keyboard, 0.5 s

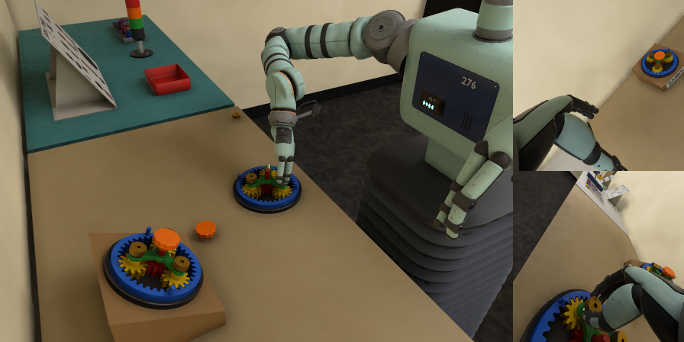R 62 557 732, -4 100 -1, -7 -2 -100, 19, tips 13 23 104, 18 55 105, 3 55 105. L 213 246 278, 0 100 0, 90 0 44, 81, tips 13 10 103, 18 -89 104, 3 -90 105. Base. Camera 620, 0 60 80, 100 0 0

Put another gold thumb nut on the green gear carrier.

R> f6 s1 x15 thumb 0 -1 0 index 0 1 0
